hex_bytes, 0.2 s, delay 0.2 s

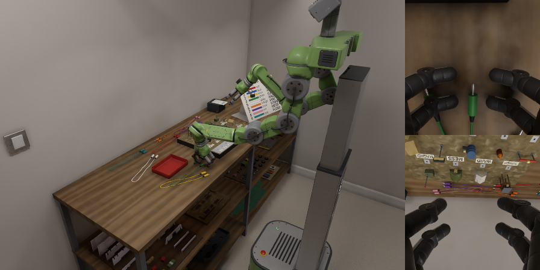R 180 627 1679, -56 77 31, -49 0 -87, 60, tips 18 -38 147, 18 38 147, -18 38 147, -18 -38 147. L 10 915 1387, 15 97 20, 78 0 -62, 33, tips 18 25 131, 18 -24 131, -18 -24 131, -18 24 131. Base. Camera 921, 0 47 89, 100 0 0

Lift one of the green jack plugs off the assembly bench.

800800800800800800860800800800800800800800800800800800800802801805800800800CB28007C17F38008077EB8007FE7EE8007F67E8800800800
